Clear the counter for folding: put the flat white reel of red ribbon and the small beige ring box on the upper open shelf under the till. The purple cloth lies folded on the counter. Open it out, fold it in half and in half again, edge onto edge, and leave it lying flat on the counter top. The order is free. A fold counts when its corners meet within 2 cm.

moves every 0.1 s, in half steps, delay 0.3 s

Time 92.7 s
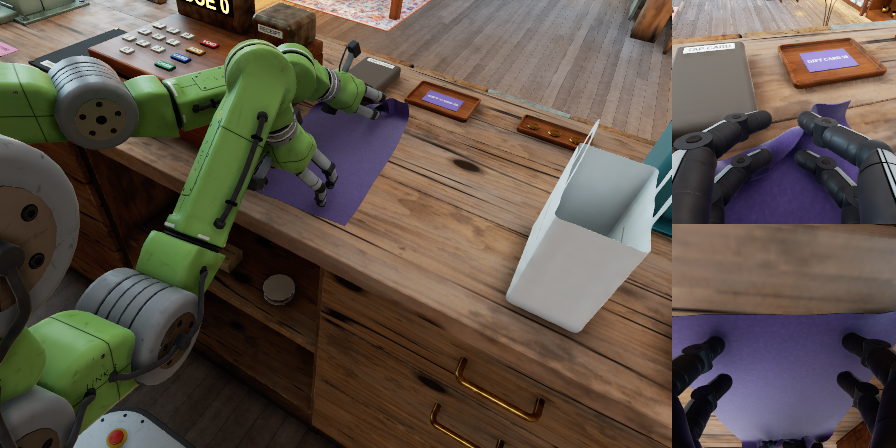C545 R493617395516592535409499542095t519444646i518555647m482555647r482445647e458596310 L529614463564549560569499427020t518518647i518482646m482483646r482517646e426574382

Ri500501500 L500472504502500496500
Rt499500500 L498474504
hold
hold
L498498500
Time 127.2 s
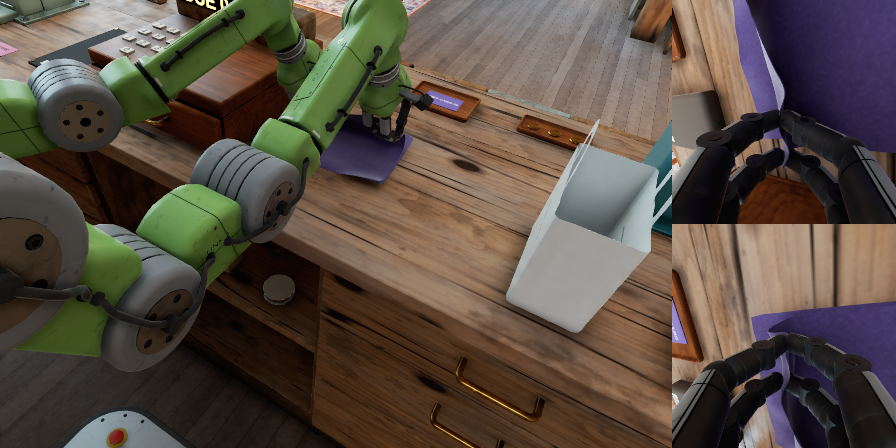C545 R536610429527589537448545428000t518497648i518508649m482503647r482492648e481578343 L502610448536586537441552438000t519502647i518492649m482494647r482505647e419577380

R503498508504500496500t500493499i500503498m500507500r500497499 L503498506504500496500t500508500i500497498m500495499r500506500
R505496508t500496500i500502499m500505500r500499499 L505496508t500505500i500499499m500498499r500503500
R505498510504500496500t500490500i500508499m500510500r500493499 L505496510502500496500t500510499i500493498m500492499r500509499
R507496513504500496500t500497500i500503500m500503500r500497500 L507496513504500496500t500503500i500497500m500497500r500503500
R507496515504500496500t500494500i500507500m500506500r500493500 L507498515504500496500t500505500i500493500m500493500r500507500
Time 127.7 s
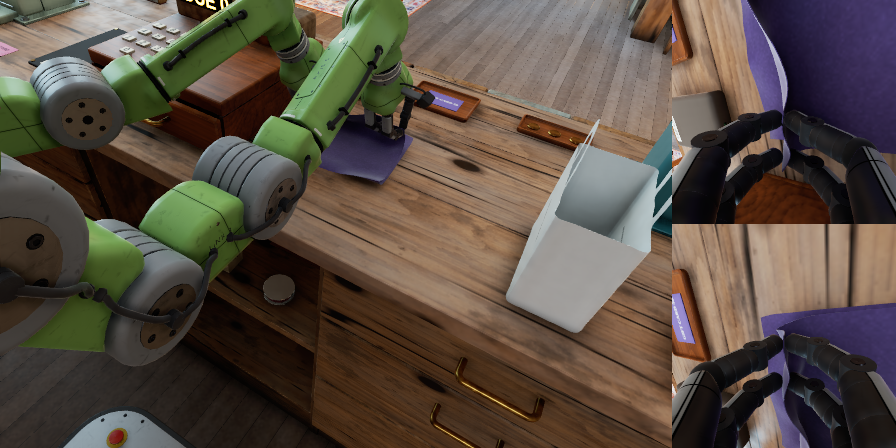C545 R537610432528588539448548429003t518490646i518509646m482509647r482491647e482578344 L504609450537584539441554440003t519510647i518491646m482491646r482509647e420576381

R509492517t500498500i500503500m500503500r500496500 L509494517504500496500i500495501
R509492517504500496500t500493500i500508500m500508500r500491500 L509490517504500496500t500508500i500491500m500491500r500509500
R509488517t500498500i500503500m500503500r500497500 L509486517504500496500t500503500i500497500m500497500r500503500
R507480513504500496500t500494500i500507500m500507500r500493500 L507480513504500496500t500506500i500493500m500493500r500507500
R505470508504500496500t500498500i500503500m500503500r500497500 L503474508502500496500t500503500i500497500m500497500r500503500
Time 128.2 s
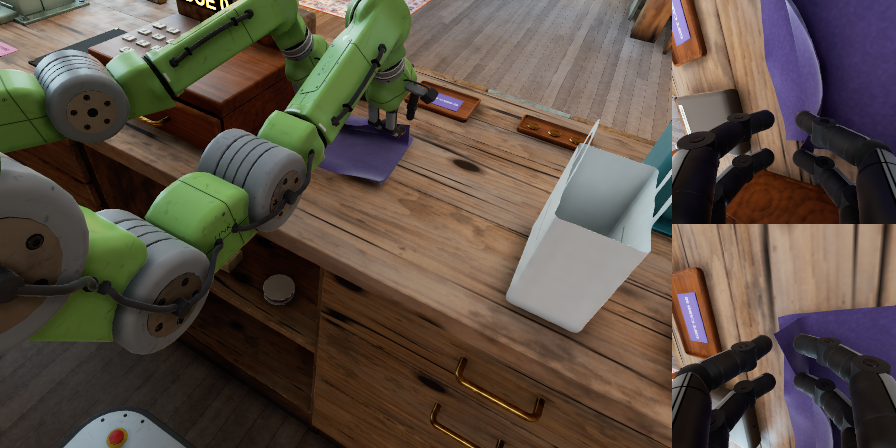C545 R540609437531586542450552431019t518482647i518517646m482518647r482483646e483576346 L507608455540582542443557442020t519518646i518482646m482482646r482518646e422575383

R502466504t500493500i500508500m500508500r500492500 L502466504t500507500i500493500m500493500r500507500
R500464502 L500462502
R498476500m500504500 L498474500
Rt500498500
R498496500502500500500
